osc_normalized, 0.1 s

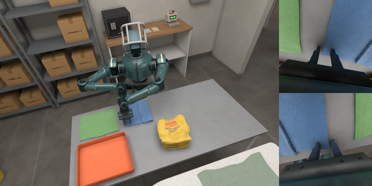R 315 -128 815, 1 1 -100, 23 -97 -1, 34. L 512 -95 816, 10 4 -99, -23 97 1, 34. Base. Camera 1266 86 1818, -74 -6 -68, 0 100 -9

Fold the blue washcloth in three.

[0.000, 0.000, 0.000, -0.005, 0.001, 0.000, 0.37, 0.000, 0.000, 0.000, 0.000, 0.000, 0.000, 0.39, 0.000, 0.000, 0.000]
